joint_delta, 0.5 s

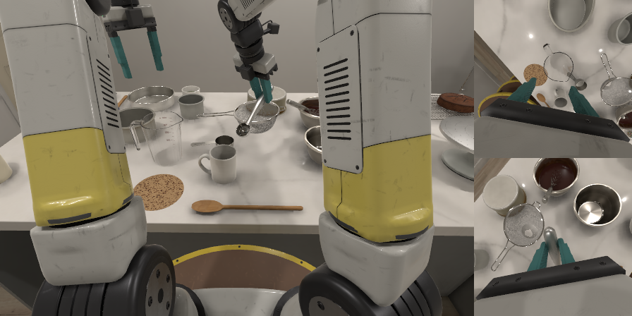R joints -34 24 -16 91 -29 58 74, 656 -70 209, 32 -29 -90, -66 -75 0, 26. L joints 0 26 -12 61 1 98 34, 607 260 303, -10 -10 -99, 71 -71 0, 80. Camera -48 2 506, 80 1 -60, 1 -100 0

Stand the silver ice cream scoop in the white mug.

R324398472695204401683474 L500500500500500499500500
